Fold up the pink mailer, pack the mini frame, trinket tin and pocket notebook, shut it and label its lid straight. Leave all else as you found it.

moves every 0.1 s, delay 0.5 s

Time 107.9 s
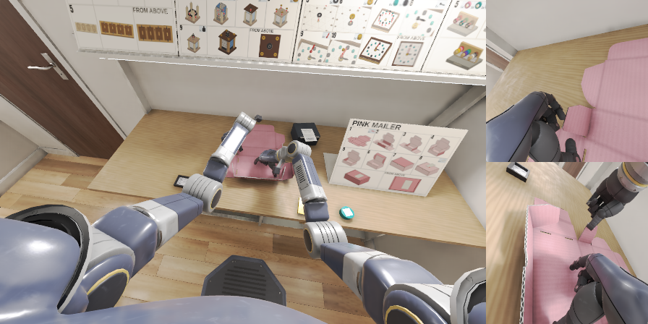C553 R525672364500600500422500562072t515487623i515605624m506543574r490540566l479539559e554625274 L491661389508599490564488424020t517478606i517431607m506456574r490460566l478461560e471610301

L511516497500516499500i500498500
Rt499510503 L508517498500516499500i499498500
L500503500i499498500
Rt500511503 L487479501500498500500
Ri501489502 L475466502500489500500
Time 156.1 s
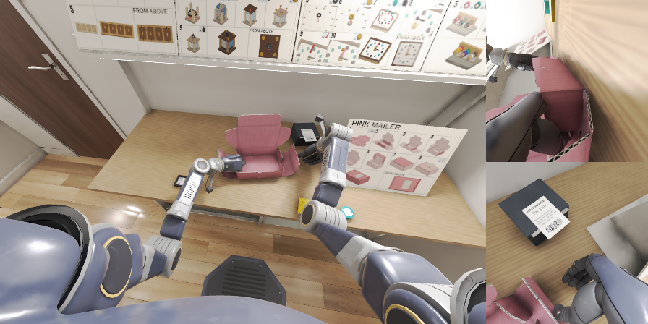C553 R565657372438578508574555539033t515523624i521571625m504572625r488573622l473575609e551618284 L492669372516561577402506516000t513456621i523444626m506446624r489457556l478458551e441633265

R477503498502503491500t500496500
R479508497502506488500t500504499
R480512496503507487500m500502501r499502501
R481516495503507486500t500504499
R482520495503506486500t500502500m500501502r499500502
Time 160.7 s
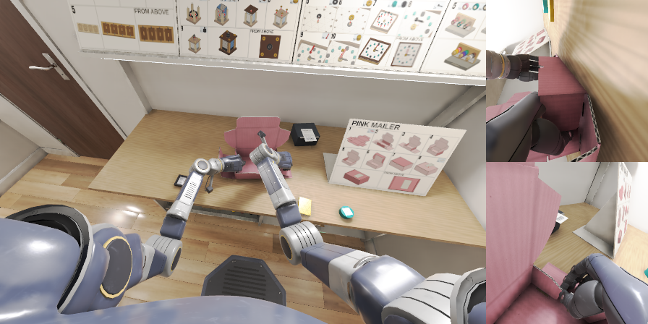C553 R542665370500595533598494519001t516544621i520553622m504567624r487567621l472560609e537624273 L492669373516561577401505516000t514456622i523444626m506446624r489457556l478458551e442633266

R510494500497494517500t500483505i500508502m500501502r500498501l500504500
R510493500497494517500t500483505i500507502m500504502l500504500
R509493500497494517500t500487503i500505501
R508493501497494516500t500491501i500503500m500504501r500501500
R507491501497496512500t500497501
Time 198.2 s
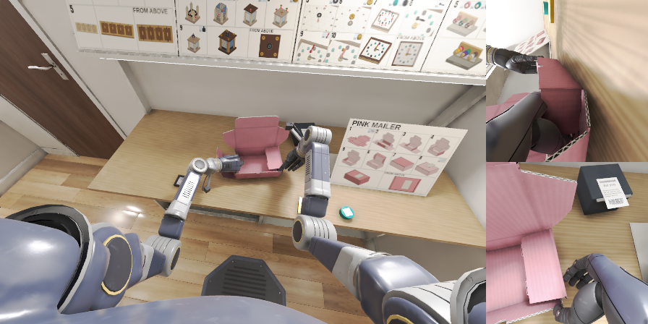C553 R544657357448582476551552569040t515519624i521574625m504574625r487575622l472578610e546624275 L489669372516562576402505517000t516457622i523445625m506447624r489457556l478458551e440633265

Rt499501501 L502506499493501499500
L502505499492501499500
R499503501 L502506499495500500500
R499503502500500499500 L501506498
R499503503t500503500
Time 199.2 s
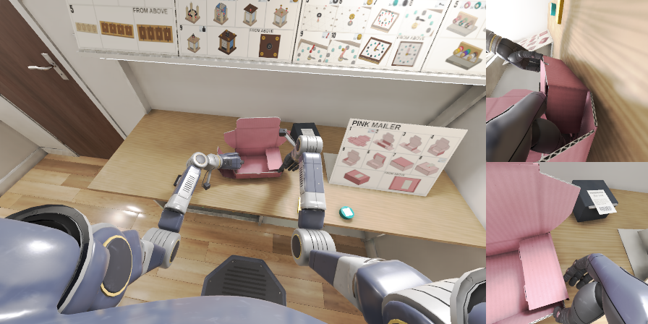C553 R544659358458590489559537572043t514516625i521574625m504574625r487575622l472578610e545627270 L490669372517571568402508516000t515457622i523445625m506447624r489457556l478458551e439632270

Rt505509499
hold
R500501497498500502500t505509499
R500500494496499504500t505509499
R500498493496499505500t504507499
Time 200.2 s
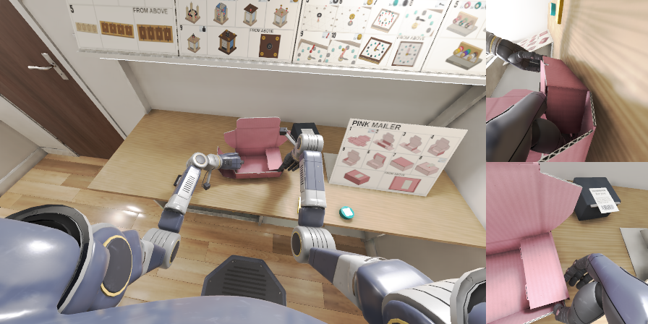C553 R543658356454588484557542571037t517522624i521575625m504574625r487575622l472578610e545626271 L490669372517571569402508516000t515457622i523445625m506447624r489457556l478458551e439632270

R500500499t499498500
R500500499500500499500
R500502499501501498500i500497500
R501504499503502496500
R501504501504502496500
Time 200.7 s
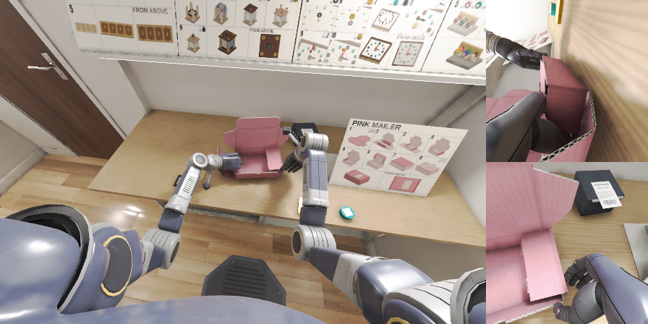C553 R543658355451585482555546570040t515520624i521576625m504574625r487575622l472578610e545626271 L490669372517571569402508516000t515457622i523445625m506447624r489457556l478458551e439632269

R500502503504501497500
R500501505503501498500i500501500
R500501506502501498500
R500501506
R499502506t502504500
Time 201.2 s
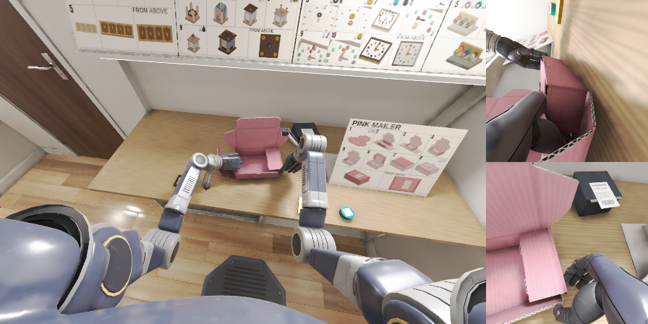C553 R544659355455588485558542570040t515519624i521574625m504574625r487575622l472578610e545627269 L490669372517571569402508516000t515457622i523445625m506447624r489457556l478458551e439632269

R499502504t503506500
Rt504507500
Rt505509500
hold
Rt505510500 L501506498499502500500
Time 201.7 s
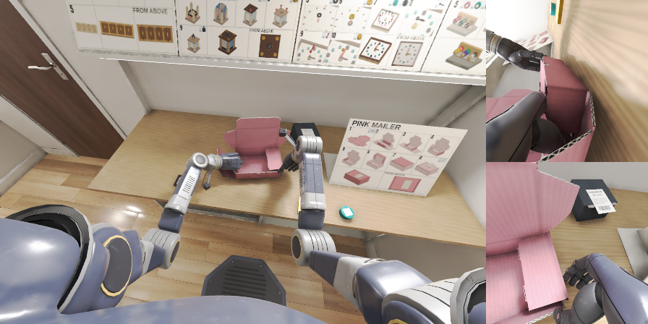C553 R544659358457590489560537571045t513515624i521574625m504574625r487575622l472578610e545627270 L490669372517571569402508516000t515457622i523445625m506447624r489457556l478458551e439632270

Rt505511500 L500506498499508500500
Rt505511499 L499506499499513501500
R500503502t505511499 L500506499499510501500t506464478i496523489m499517491
R500504504
hold
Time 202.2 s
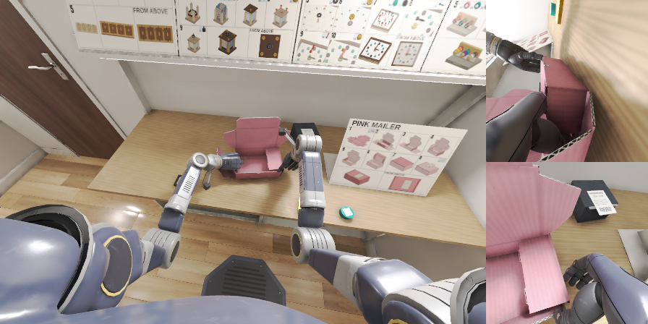C553 R544659359457590489560537571044t513515625i521574625m504574625r487575622l472578610e545626270 L490669372518571569402508517000t515457622i523445625m506447624r489457556l478458551e439632270

L502506498499501500500
Rt503511498
hold
L502506498499499501500i496524487m500516490
Rt503512498 L503507498499493501500
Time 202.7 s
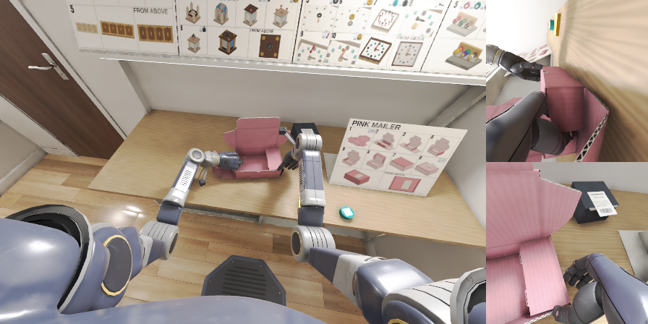C553 R544659360457590489559537571042t516517625i521574625m504574625r487575622l472578610e545626271 L490669373526571566405508529000t516457622i523444626m505448624r489457556l478458551e438630275

L503507497499487501500
L503507497501490501500
Rt503512499 L503507497503497501500
L502507497504499501500
L501507497505499501500
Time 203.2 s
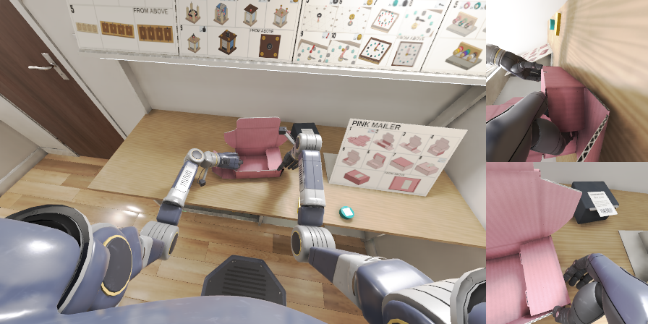C553 R544659360457590489559537571042t515517624i521574625m504574625r487575622l472578610e545626271 L490669373523571567404508525000t516457622i522445626m506448624r489457556l478458551e438631273

Rt503513498 L501507497505500501500
L501507497504500501500
Rt502513498
hold
hold
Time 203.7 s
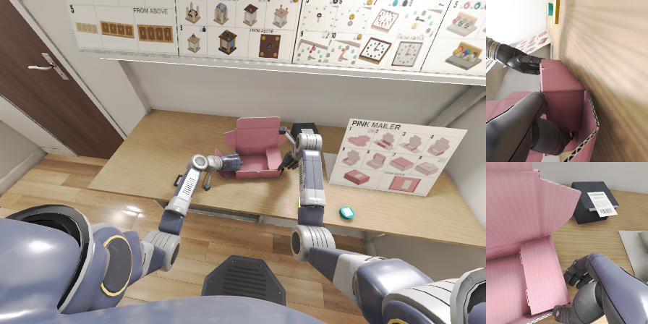C553 R544659360457590489559537571041t515518625i521574625m504574625r487575622l472578610e545626272 L490669372517565574402506517000t515457622i522445625m506447624r489457556l478458551e440633268

R502502501496500504500
R504500502491500509500i499500500
R506497503490500512500
R505496502490500512500 L501507497502500500500
R503496500494499507500t499500500
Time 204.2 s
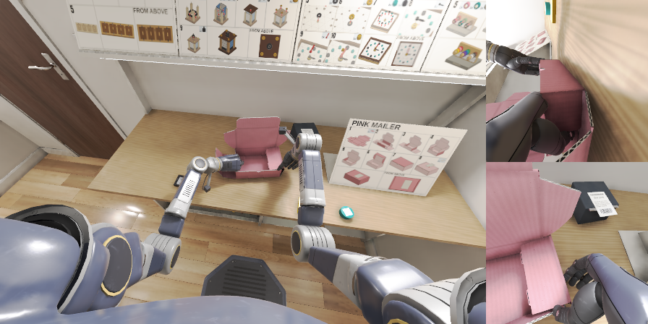C553 R544659360456589488559539571041t516519624i521575625m504574625r487575622l472578610e545626272 L490669373517564575402506517000t516457622i523445625m506447624r489457556l478458551e440633267

Rt498491501i501500500
Rt498490502
Rt498492501
R500499500499502501500
R502498503496512509500
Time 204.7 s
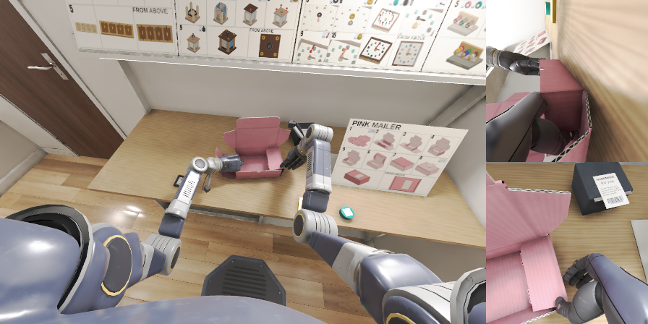C554 R545657360442577475550559564029t517530623i520575625m504574625r487575622l472578610e547620281 L490669372517564575402506517000t516457622i523445625m506447624r489457556l478458551e440633266

R504497506494522517500t500499500e498493508
R501497514498528513500
R496498521502530504500
R492500514503522494500
R490501504503511487500
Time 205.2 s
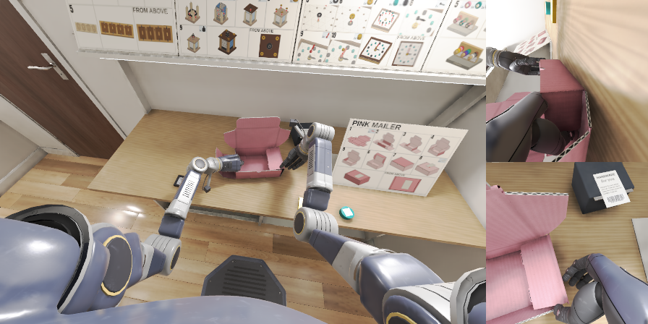C553 R545656360436573477551563558040t515519624i521575625m504574625r487575622l472578610e547619282 L490669372517564575402506517000t516457622i523445625m506447625r489457556l478458551e440633266

R491501499503506484500
R492501498504505484500
R492502498504505485500
R492503499503505485500i499499500 Li496523489m499518489
R492504499503504485500
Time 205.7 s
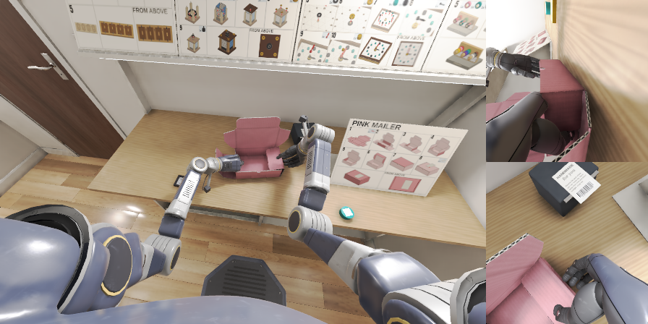C553 R543656368431571508569563535040t515519624i521575625m504574625r487575622l472578610e542620279 L490669372517564575402506517000t516457622i523445625m506447625r489457556l478458551e440633266

R493506499503504484500
R494508499503505484500i500497500
R496508500503505486500m500500501
R498505500501502492500i500496500
R499502499500500497500
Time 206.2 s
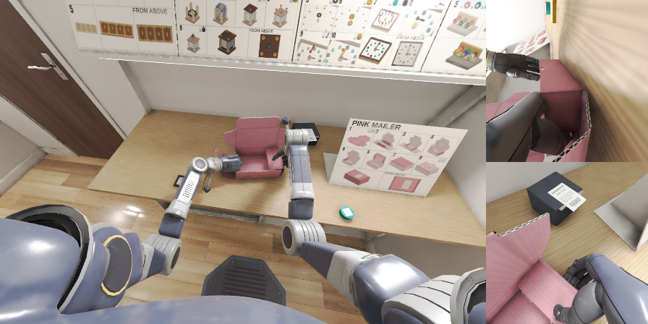C553 R540657369456588520588537530041t515519624i521577626m504574625r487575622l472578610e538623273 L490669372517564575402506517000t516457622i523445626m505447625r489457556l478458551e440633266

hold
hold
R500505501501501496500t500501500i500496499m500499499r500496500l500497500
R501510502502503492500t501510499i500493499m500496499r500493500l500493500
R501513502501503492500i500495499 Lt505465479i495523488
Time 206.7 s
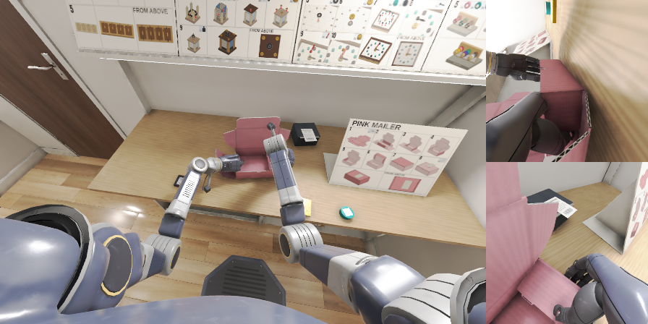C553 R539660369476594526595517526041t515519624i521575626m504575626r487575622l472578610e536624272 L490669372517564575402506517000t516457622i523445626m505447625r489457556l478458551e440633266

R501512502501502495500t501508499i500499500m500499500
R502508501501501497500t501506499i500498500m500498500r500498500l500498500
Ri500498500r500497500l500497500
Rt501504500i500497500m500498500
R500500500t501505500i500497500m500498500r500497500l500497500
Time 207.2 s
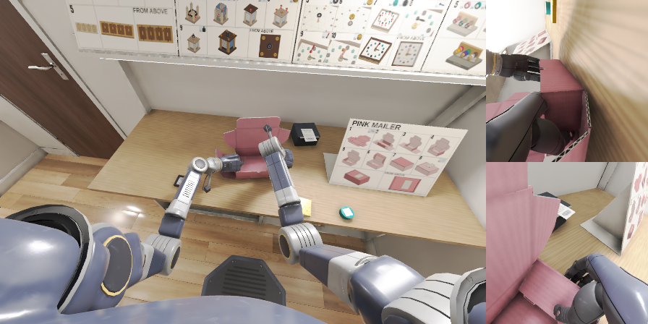C553 R540663370485595528597509523033t514522624i521570625m504571625r487569622l472572610e536624272 L490669372517564575402506517000t516457622i523445626m505447625r489457556l478458551e441633266

Rt500498501i500502501m500501501r500504500l500504500
Rt500496501
R501500500m500501500
Rt500498500
hold
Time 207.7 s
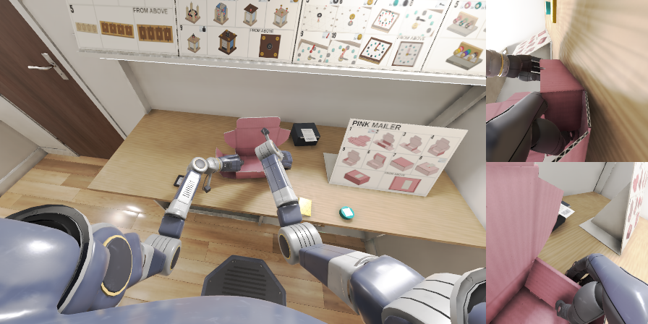C553 R540665370488595529597506522026t515527624i521567625m504569625r487565622l472568610e536624272 L490669372517564575402506516000t516457622i524445626m505447625r489457556l478458551e441633266

hold
hold
Rt500501500
R500501499500500499500t500503499i500497499r500495500l500495500
R500502499501501496500t501516497i500491498m500496499r500493500l500493500
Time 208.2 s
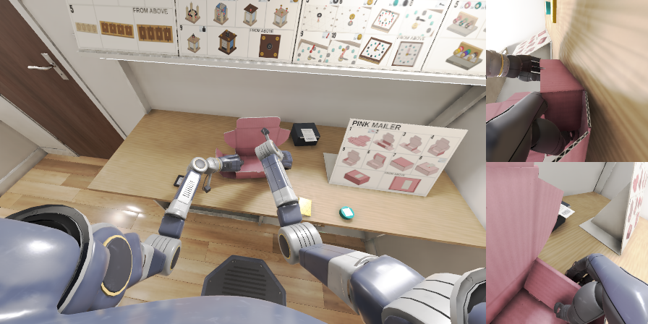C553 R540665370488595529597506522033t515522625i521570626m504570625r487570622l472572610e536624272 L490669372517564575402506516000t516457622i524445626m505447625r489457556l478458551e441633266

R500503498501503493500t502527492i500486496m500493498
R501502498501503492500t503536485i500482494m500491497
R501501498501502494500t502522491i499486495m500495498
R501500499501501497500t501510497i499487496m500497500r500497500l500497500
Rt501512496i499485495m500497500
Rt502516494i500484495
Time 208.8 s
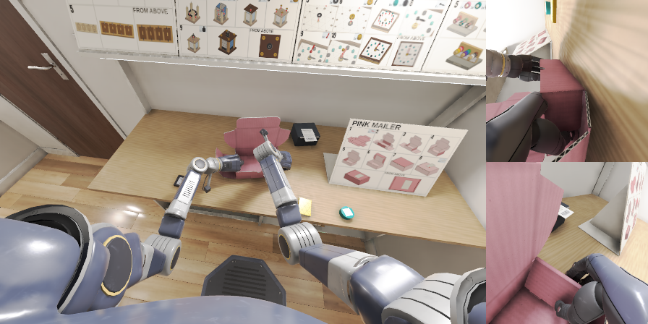C553 R540666370494595530598500520017t516532623i521564624m504566624r487564622l472566610e536624272 L490669372517564575402506516000t516457622i524445626m505447625r489457556l478458551e441633266

Rt502518493m500497499
Rt503523490i499482493m500496498
R501501499500499502500t503527487i499480491
R502501500498497507500t504530484i499477490m501494497
R503501500497496511500t503525488i500479492m501495498 Li494524487m499518488
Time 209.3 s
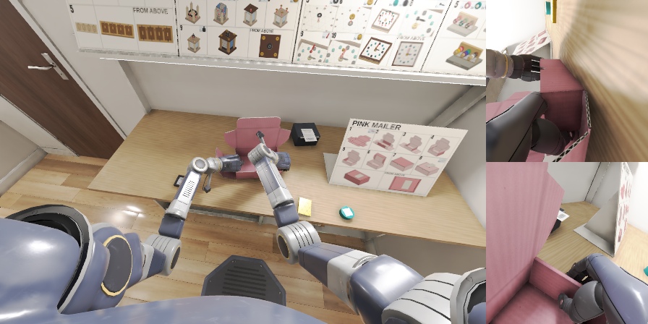C553 R541666369500595531598494518009t516537622i521562624m504561623r487561622l473563610e535623272 L490669372517564575402506516000t516457622i524445626m505447625r489457556l478458551e441633266

R504501499497496513500t504528485i501477490m501494497
R503501499497496513500m500495498
R502501500498496513500t503533483i499475490m500492498r500496500l500496500 Lm498517489
R502501500498496511500t503529485
Rt503531484i499476490m500493498l500496500
R498502500500500500500
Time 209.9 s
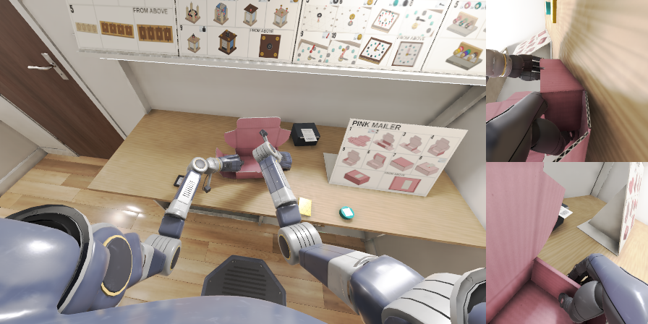C553 R541666369487595528597506522007t516537622i520560624m504559622r487560622l473563610e537624271 L490669372517564575402506517000t516457622i524445625m506447624r489457556l478458551e441633266

R496502500501502493500t503533482r500499500
R495503499502503488500
R495505500503504487500
R495508500502504488500
R496511500501502491500t502531483
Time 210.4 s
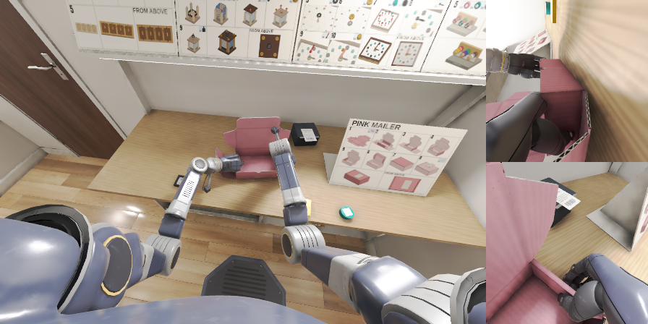C553 R542666369471592524594523527004t517538622i521558624m504556623r487557622l473558610e538625271 L490669372517564575402506517000t516457622i524445625m506447624r489457556l478458551e440633266

R497513500501501493500
R498515500500501496500t504532481i498479490r501496498
R498516500499500498500
hold
Rt499531482i489480491r500495498
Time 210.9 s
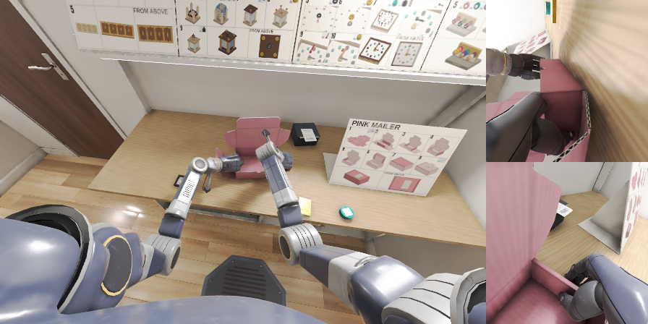C553 R541667370492595530598502520003t517540622i521559625m504557623r487556622l473558610e536624272 L490669373517564575402506516000t516458622i524446625m506447624r489457556l478458551e441633267

hold
hold
R501511501498500502500t500518491i500486495m501495498r501496499 Lt505467481i495523488m499516490
R501508501498499503500t500502500i505497500m500499500r501499500 Lt503474487i496519491m499512493
R501506502499498503500t501498500i505501500m500501500r500501500l500502500 Lt502480491i497516493m500509495
